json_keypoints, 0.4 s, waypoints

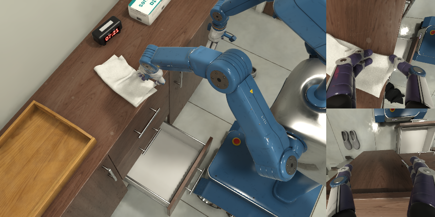R 502 -210 801, 0 -1 -100, 1 100 -1, 126, tips 0 -75 146, 12 74 147, -12 74 147. L 644 88 830, 19 -16 -97, -98 -11 -18, 36, tips 0 27 145, 12 -26 146, -12 -26 147. Camera 213 629 1955, 25 -36 -90, -85 -53 -2
{"right": {"points": [501.6, -209.5, 921.5, 501.0, -283.3, 801.9, 502.2, -137.2, 801.1], "thumb": [0.0, -74.9, 145.6], "index": [11.5, 73.7, 146.7], "middle": [-11.5, 73.7, 146.7]}, "left": {"points": [621.4, 106.1, 946.5, 616.9, 84.5, 825.3, 671.7, 90.5, 835.1], "thumb": [0.0, 27.2, 145.3], "index": [11.5, -25.6, 146.1], "middle": [-11.5, -26.1, 146.5]}}

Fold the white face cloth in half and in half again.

{"right": {"points": [501.8, -209.5, 921.3, 501.1, -283.3, 801.8, 502.4, -137.2, 800.8], "index": [11.5, 73.6, 146.8], "middle": [-11.5, 73.6, 146.8]}, "left": {"points": [621.0, 105.6, 939.0, 616.6, 84.0, 817.8, 671.3, 90.0, 827.6], "thumb": [0.0, 27.3, 145.3], "index": [11.5, -25.7, 146.1], "middle": [-11.5, -26.2, 146.5]}}
